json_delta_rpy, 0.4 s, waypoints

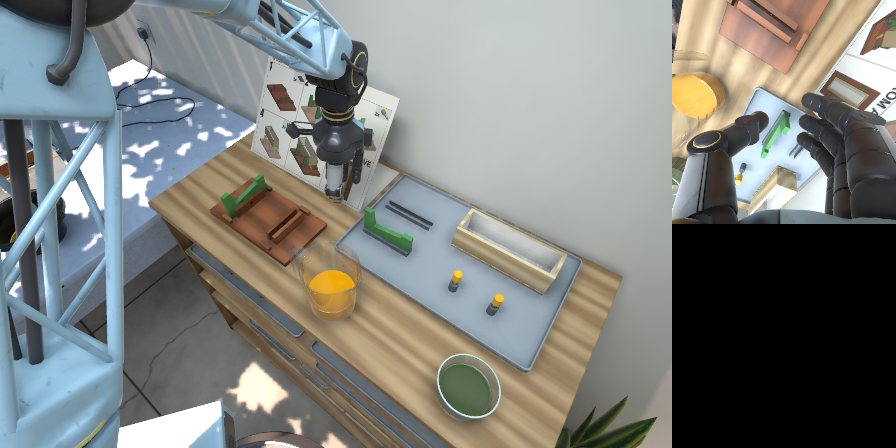R 565 -399 167, 1 0 -100, 90 -43 1, 39, tips 0 -32 176, 30 30 178, 0 30 178, -30 30 178. Base. Camera -10 -265 756, 62 -13 -78, -25 -97 -4

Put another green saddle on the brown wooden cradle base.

{"arm": {"position": {"x": -64.6, "y": -80.7, "z": -5.8}, "rotation": {"roll": -0.4, "pitch": 0.9, "yaw": -24.5}, "thumb": {"thumb_x": 0.0, "thumb_y": 0.5, "thumb_z": -0.1}, "index": {"index_x": 0.0, "index_y": -0.5, "index_z": -0.1}, "middle": {"middle_x": 0.0, "middle_y": -0.5, "middle_z": -0.1}, "ring": {"ring_x": 0.0, "ring_y": 0.6, "ring_z": -0.1}}, "base": {"forward": 0.2, "left": 0.0, "turn_left": 0.0}}
